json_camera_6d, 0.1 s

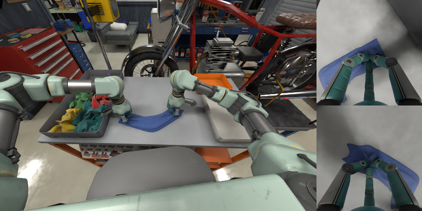R 98 38 646, 0 65 76, -80 45 -39, 3, tips 0 -8 147, 8 6 146, -8 6 147. L -187 72 615, 0 64 77, -95 -23 19, 2, tips 0 10 148, 8 -3 147, -7 -4 148. Base. Head -7 50. Camera 1419, 0 -64 -77
{"right": {"position": [0.098, 0.038, 0.646], "rotation": [0.594, 0.615, -0.519, -0.804, 0.453, -0.385], "gripper": 0.003, "thumb": [0.000, -0.008, 0.147], "index": [0.008, 0.006, 0.146], "middle": [-0.008, 0.006, 0.147]}, "left": {"position": [-0.187, 0.072, 0.615], "rotation": [-0.297, 0.731, -0.614, -0.955, -0.227, 0.192], "gripper": 0.002, "thumb": [0.000, 0.010, 0.148], "index": [0.008, -0.003, 0.147], "middle": [-0.007, -0.004, 0.148]}, "base": [0.000, 0.000, 0.000], "head": [-0.115, 0.868]}

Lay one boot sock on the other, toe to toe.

{"right": {"position": [0.098, 0.040, 0.646], "rotation": [0.594, 0.613, -0.521, -0.804, 0.452, -0.386], "gripper": 0.017, "thumb": [0.000, 0.010, 0.136], "index": [-0.013, -0.007, 0.130], "middle": [0.016, -0.008, 0.129]}, "left": {"position": [-0.187, 0.075, 0.616], "rotation": [-0.298, 0.729, -0.616, -0.955, -0.227, 0.192], "gripper": 0.019, "thumb": [0.000, -0.009, 0.136], "index": [-0.014, 0.008, 0.130], "middle": [0.017, 0.010, 0.129]}, "base": [0.000, 0.000, 0.000], "head": [-0.115, 0.868]}
